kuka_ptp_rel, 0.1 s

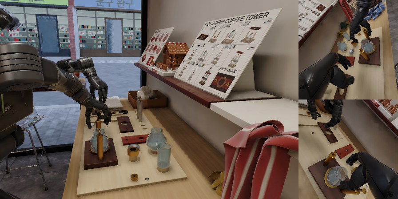R joints 116 19 -109 118 63 -52 73, 411 60 930, 2 2 -100, 76 64 3, 63, tips 15 8 125, 24 85 126, 6 86 126, -10 40 66, -22 39 59. L joints 112 85 -94 136 89 -62 19, 361 253 973, 0 0 -100, -82 57 0, 30, tips 15 -24 124, 24 -70 125, 6 -69 125, -10 -40 66, -22 -39 60. Torso joints 236. Base. Camera 642 -770 1281, 0 96 -27, 100 1 2

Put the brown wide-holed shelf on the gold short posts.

R: PTP_REL {A1 0.83, A2 2.24, A3 0.08, A4 1.91, A5 0.55, A6 -0.39, A7 -0.31}
R: GRIP(62.8)
L: PTP_REL {A1 -0.99, A2 0.55, A3 -0.52, A4 -0.93, A5 -2.29, A6 0.42, A7 1.68}
L: GRIP(38.5)
L: SET_thumb({thumb_x -0.7, thumb_y 5.7, thumb_z 0.0})
L: SET_index({index_x 0.0, index_y -6.0, index_z 0.0})
L: SET_middle({middle_x 0.0, middle_y -5.9, middle_z 0.0})
